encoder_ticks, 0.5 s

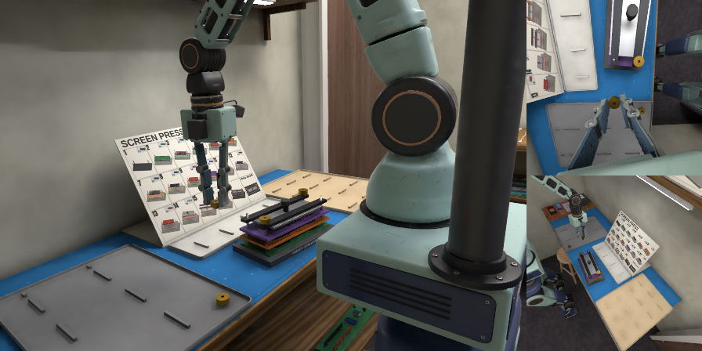R joints -11 16 -7 122 3 42 -100, 422 29 172, 0 0 -100, -98 -20 0, 25. Torso joints 429. Base. Camera -140 562 430, 60 -75 -28, -79 -62 -5
1926,2233,1965,3434,2083,2526,909,25,429,0,0,2048

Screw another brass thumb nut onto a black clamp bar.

2114,2246,2030,3481,2059,2464,320,0,429,0,0,2048
